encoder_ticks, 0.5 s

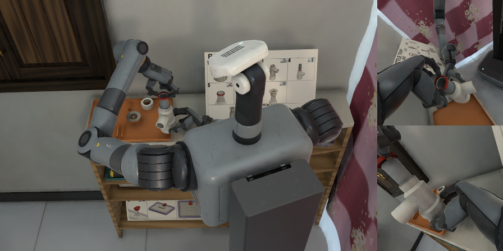R joints 22 31 -55 80 -105 -8 -137, 547 73 61, 19 93 -30, 98 -19 1, 51, tips 17 12 124, 27 80 125, 6 79 125, -14 42 57. L joints 51 39 -33 91 96 -94 -58, 555 86 209, -2 1 -100, 35 94 0, 19, tips 17 -22 107, 26 -71 109, 6 -44 65, -13 -41 58. Torso joints 736. Base. Camera -551 308 1325, 63 -18 -75, -33 -94 -6
2297,2406,1424,2958,854,1960,494,51,17,12,124,27,80,125,6,79,125,-14,42,57,2629,2493,1669,3081,3140,977,1384,19,17,-22,107,26,-71,109,6,-44,65,-13,-41,58,736,0,0,2048

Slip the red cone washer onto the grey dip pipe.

2297,2407,1424,2958,854,1960,494,36,21,50,114,27,61,122,5,61,121,-13,42,57,2624,2488,1663,3072,3132,984,1373,4,17,-26,106,26,-67,108,6,-44,65,-13,-41,59,736,0,0,2048
